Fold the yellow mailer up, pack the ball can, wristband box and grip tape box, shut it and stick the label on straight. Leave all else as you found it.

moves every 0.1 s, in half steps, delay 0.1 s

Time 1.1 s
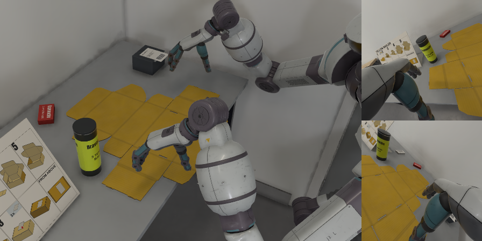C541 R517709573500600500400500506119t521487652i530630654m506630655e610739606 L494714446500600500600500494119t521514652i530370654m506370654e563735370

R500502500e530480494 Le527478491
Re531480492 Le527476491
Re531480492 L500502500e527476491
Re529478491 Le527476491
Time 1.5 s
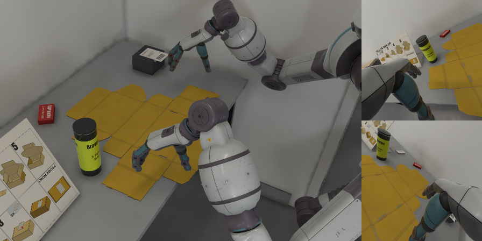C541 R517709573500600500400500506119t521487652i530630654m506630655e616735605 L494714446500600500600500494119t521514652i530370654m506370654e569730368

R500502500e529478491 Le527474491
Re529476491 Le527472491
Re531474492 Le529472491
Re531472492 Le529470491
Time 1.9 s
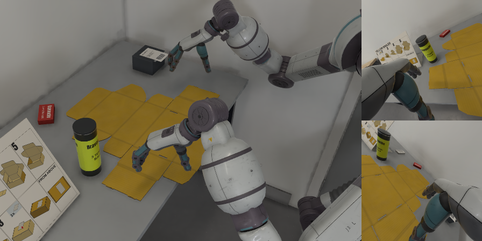C541 R517709573500600500400500506119t521487652i530630654m506630655e622730603 L494714446500600500600500494119t521514652i530370654m506370654e574724367

Re531472492 Le529468491
Re529472489 Le528468493
R507498505e529470489 Le528466493
R507498505e529468489 L506496502e528464493
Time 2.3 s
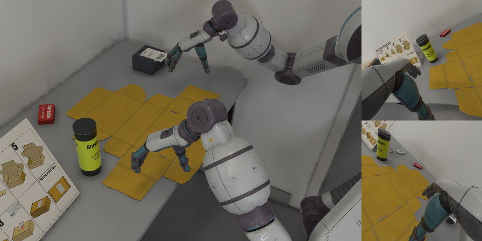C541 R516709572500600500400500506119t521487652i530630654m506630654e628724600 L493715446500600500600500494119t521514652i530370654m506370654e580717365

Re529470491 Le525466494
R506500502500500500500 L506490502 B500500500
hold
L499450508
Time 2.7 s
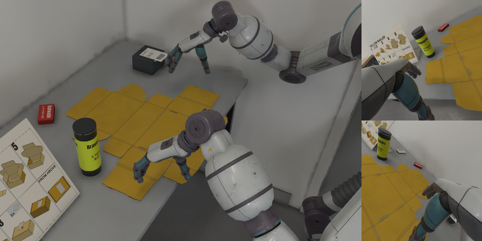C541 R516710571501600500400501506119t521486652i530630654m506630654e631722599 L494720445502600500600498494119t521514652i530370654m506370654e584717364

hold
hold
R502502505
Re495512483
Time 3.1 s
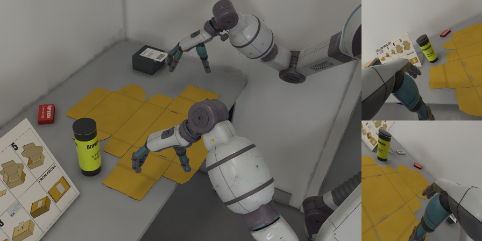C541 R517709571500600500400500506119t521486652i530630654m506630654e630722599 L494714446500600500600500494119t521514652i530370654m506370654e582715364

Re491520471
Re488522470
hold
L499500497
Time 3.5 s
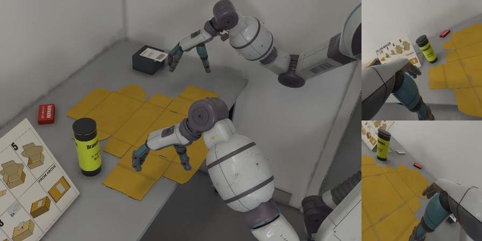C541 R517709573500600499400500506119t521486652i530630654m506630654e629725595 L494714447500600500600500494119t521514652i530370654m506370654e582715365

hold
hold
hold
B500502497
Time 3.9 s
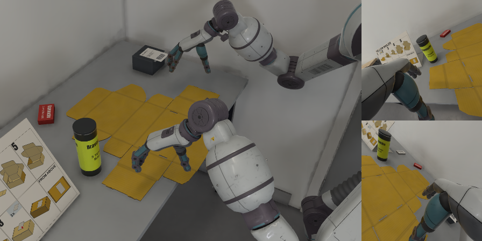C541 R517709572500600500400500506119t521486652i530630654m506630654e628726594 L494714446500600500600500494119t521514652i530370654m506370654e582715364

B500507490
B500514482
B501519475
B501524469
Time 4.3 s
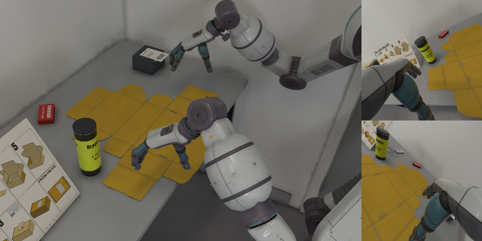C541 R519710574500600500400500509119t521486652i530630654m506630654e632726593 L493714449500600500600500491119t521514652i530370654m506370654e579715364

B502528464
B502532459
B502534455
B502536453
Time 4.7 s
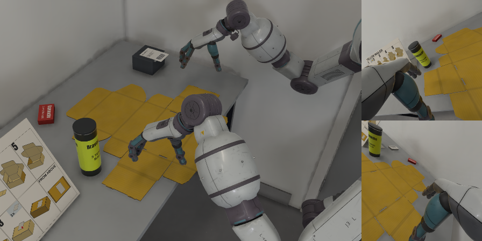C541 R529709577500600500402500519119t521486652i530630654m506630654e643726585 L490714456500600500598500481119t521514652i530370654m506370654e567715363

B502536453
B502536453
B502534454
B502532457
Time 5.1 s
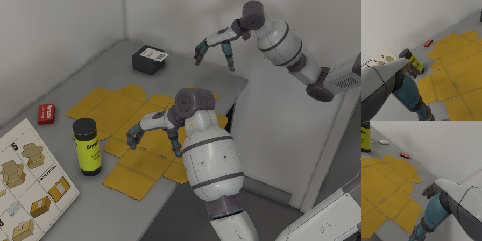C541 R544709581500600500405500533119t521486652i530630654m506630654e658726573 L488714466500600500594500467119t521514652i530370654m506370654e551715364

B502529462
B502526467
B501521472
B500516479
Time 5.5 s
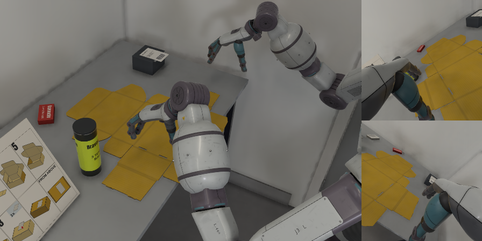C541 R556709583500600500410500544119t521486652i530630654m506630654e668726561 L487714475500600500590500456119t521514652i530370654m506370654e537715366

B500510487
B500504494
hold
hold
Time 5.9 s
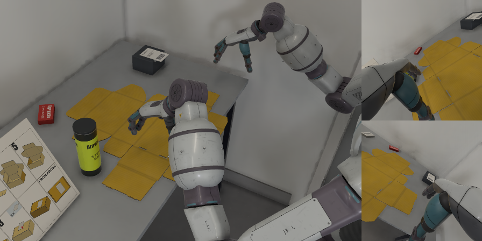C541 R561709583500600500412500548119t521486652i530630654m506630654e672726557 L487714478500600500588500452119t521514652i530370654m506370654e533715368

hold
hold
hold
L501500498
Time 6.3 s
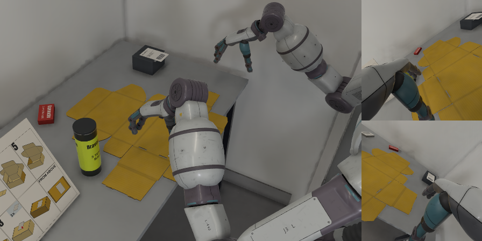C541 R561709583500600500412500548119t521486652i530630654m506630654e672726557 L487714479500600500588500452119t521514652i530370654m506370654e533715368

L505500498 B502500500
L510500495 B505500500
L513500494 B508500500
L516502491 B511500500
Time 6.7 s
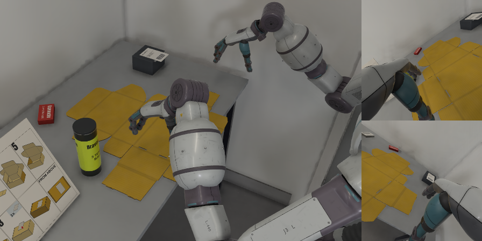C541 R560709584500600500412500548119t521486652i530630654m506630654e671726557 L488714478500600500588500452119t521514652i530370654m506370654e532715367

L519502488 B513500500
L524502487 B514500500
L526500488 B515500500
L526500486 B515500500
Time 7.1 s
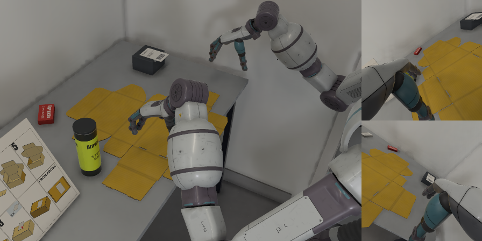C541 R555709586500600500412500548119t521486652i530630654m506630654e666726560 L488714479500600500588500452119t521514652i530370654m506370654e529716367

L524500485 B514500500
L524500487 B514500500
L521498489 B513500500
L518500492 B511500500
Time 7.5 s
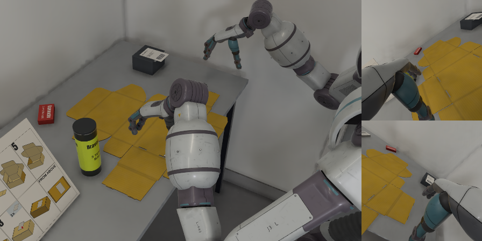C541 R550709589500600500412500548119t521486652i530630654m506630654e661726563 L487714479500600500588500452119t521514652i530370654m506370654e526717368

L515500493 B508500500
L511500493 B505500500
B503500500
hold
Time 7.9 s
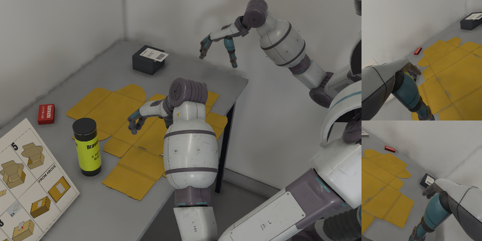C541 R546710591500600500412500548119t521486652i530630654m506630654e657726564 L487714479500600500588500452119t521514652i530370654m506370654e524718368

hold
hold
Rt509505502i500504499m500501500
Rt546532501i502518492m500511498
Rt571569484i504530484m500528494
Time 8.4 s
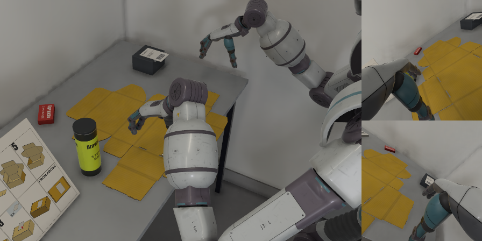C541 R547709591500600500412500548119t523487652i530630653m506630654e657726565 L487714479500600500588500452119t521514652i530370654m506370654e523718368

Rt563600459i506537475m500542485
Rt515607442i506531474m501544475
Rt480578454m501530478
hold
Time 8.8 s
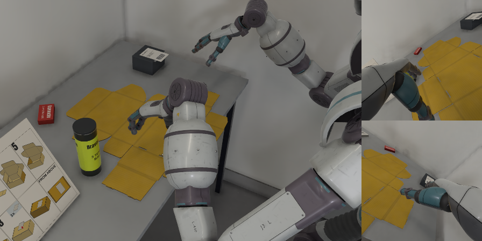C541 R546709591500600500412500548063t603587615i536668630m506674640e657726565 L487714479500600500588500452119t521514652i530370654m506370654e523718368

Rt486512494m500505495
Rt492504498i500504495m500502498
Rt496502499 Lt508495502i500496499m500499500
Lt545468501i502489495m500489498
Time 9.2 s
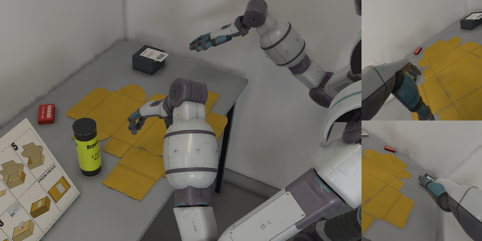C541 R546709591500600500412500548035t576626592i537674623m506689626e657726565 L487714479500600500588500452119t521514652i530370654m506370654e523718368

Rt498501500 Lt572431484i504470483m500472494
Rt501500500i500501498 Lt564400459i506461474m500451479
Rt499500500 Lt515393442i506463472m501455475
Rt499500500i501503496 Lt479422454m501478485
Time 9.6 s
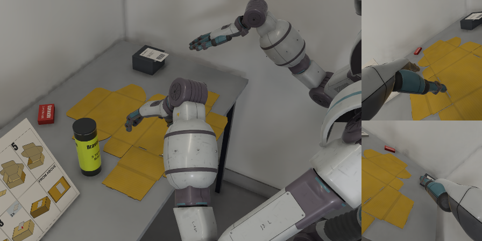C541 R546709591500600500412500548034t573628592i537675623m506689626e657726565 L487714479500600500588500453088t595451638i533346642m506340648e523718368

Rt498501500i501504495 Li502491491m500490490
Ri501504495 Lt484487493i500499499m500495495
Lt493496499i500499498
R497504501500494500500t501500500 L521502501t497498500i500499498m500498498
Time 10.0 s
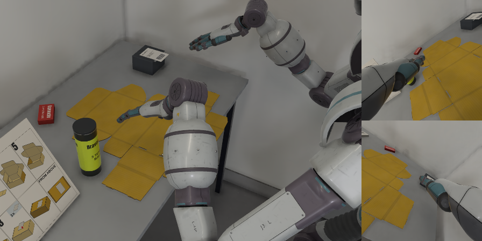C541 R546709591500600500412500548034t573628592i537675623m506689626e657726565 L487714479500600500588500452035t575374593i537325623m506313628e523718368

R492510504500486500500 L554506503501502503500i500500499
R490516505500480500500t501499500 L577510505503504503500i501496495
R489516507500480500500t499501500 L582510509501506503500t502500500
R487516508500480500500 L580512508501506503500t500500499
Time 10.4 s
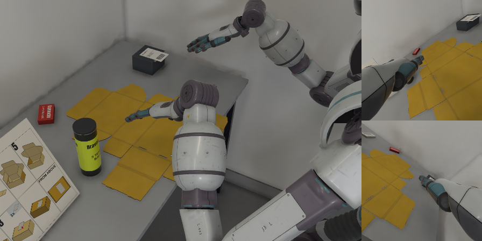C541 R545711592500600500408500540035t576627592i537675623m506689626e658725565 L496715479499600501587502451033t573373593i537328626m506311626e526721367

R487516508499478502500t498501500 L579514505501504503500t501500499
R487518508499478502500t498501500 L582518504501504503500t497498499i500497496
R486518510500480500500 L581518506501504503500t496498500e524520504
R485518512500480500500t499500500 L580522508502504501500t498499500i500501500
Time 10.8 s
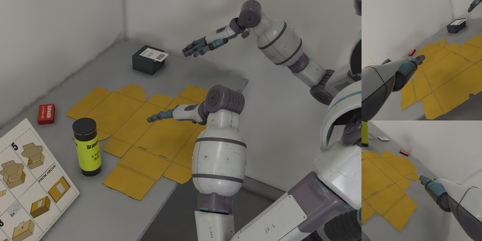C541 R542715593500600500403500524034t574628592i537675623m506689626e658724567 L514718481496600503586505448035t576373592i537326623m506311626e532726368

R485520512499480502500t499500500 L578524509502504501500
R483520511499480502500 L576528508500504500500t499500500i500496495
R483520513500480500500 L576528508501504503500t500500499
R482520515500480500500 L572534511501506503500t499500500e531522503
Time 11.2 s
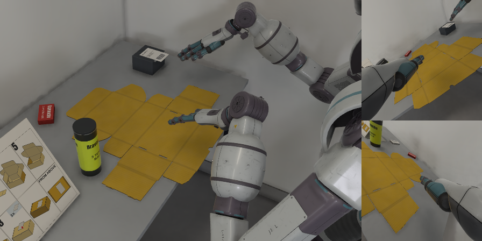C541 R539719596500600500400500509034t572628592i537675623m506689626e657722568 L531723482494600504584507446032t574372592i537329627m506311626e539731369

R482524515499480502500 L560534511
R487518512499484502500 L531520507i500501500
hold
Li501496495
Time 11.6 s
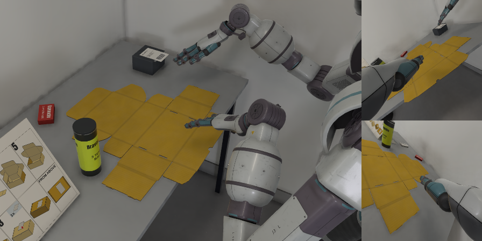C541 R535724599500600500400500495034t572628592i537675623m506689626e655721570 L543729484493600505583509444033t573372592i537327625m506311626e544736370

hold
hold
R493512508500492500500 L512512502
R483528517500480500500 L529528508501502503500i500501500
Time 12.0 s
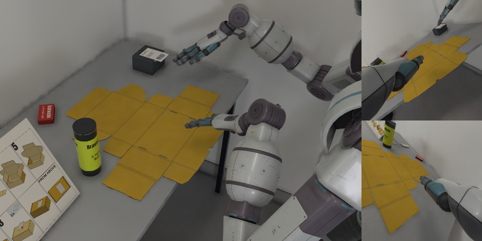C541 R535723599500600500400500494034t572628592i537675623m506689626e655721570 L543729484493600505583508444034t573372592i537326624m506311626e544735370

R476538525500474500500 L538542512501504503500
R473536528500472500500 L538546512501504503500i500496495e524510487
R473536528500470500500 L534548512
R470538530500470500500 L529550513502502501500
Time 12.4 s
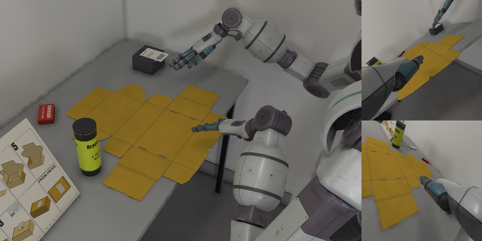C541 R531730603500600500403500477034t572628592i537675623m506689626e650718572 L549737486492599506581510443032t573372592i537329627m506311626e549738368

R470540530500472500500 L522554515504504501500
R473538528502472501500 L514554516503504503500i500501500e516502480
R475540527502472501500 L502554518
R473542526500472500500 L488552521502504501500i500501500
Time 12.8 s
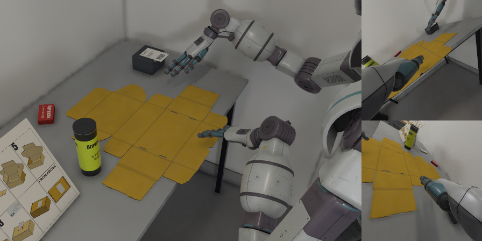C541 R525739610500600500410500456034t572628592i537675623m506689626e640714574 L554748489490599507580512441034t573372592i537326624m506311626e554740365

R471544526500472500500 L470544523502504501500i501494492
R472544524500472500500 L456532522504504501500e481490493
R481530518502480501500 L462518516
R491514507502490501500 L483506506
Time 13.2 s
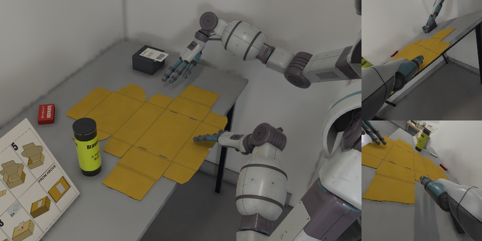C541 R519748615500600499422500438034t572628592i537675623m506689626e628709576 L549757494489599508578513439033t573372592i537327625m506311626e553739364

Li500501500
L503498499i500497495
L500500500
Li501494493
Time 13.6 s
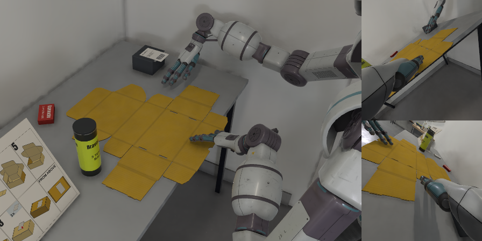C541 R518750616500600500425500434034t572628592i537675623m506689626e626708576 L547758495489599509578514439032t573372592i537329627m506311626e552738364

hold
R498500499 L499500502i500501500
Li500501500
hold
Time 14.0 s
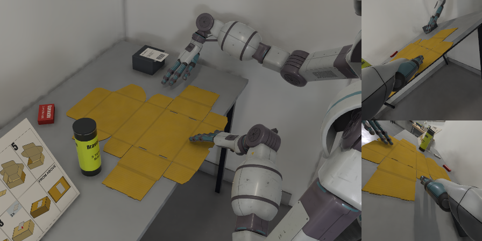C541 R518750616500600500424500434034t572628592i537675623m506689626e626708576 L546758495489599509578514439034t573372592i537326624m506311626e552739364

Li501494493
Li501493492
L504500499
R497502501500498500500 L523502496501500503500
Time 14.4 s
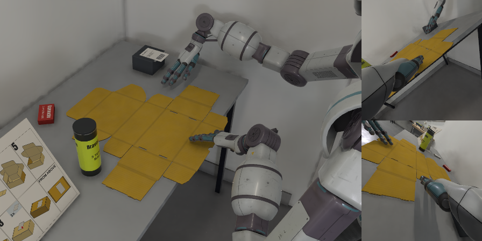C541 R518750616500600500424500434034t572628592i537675623m506689626e626708576 L546758496489599509578514439034t573372592i537326624m506311626e552739364

R496506501500496500500 L541502492i500500499e519506494
R494506500500494500500 L553502489501502503500
R494506500500494500500 L553502489503502503500i500501500
R492508499500496500500 L555506490503502503500i500496494
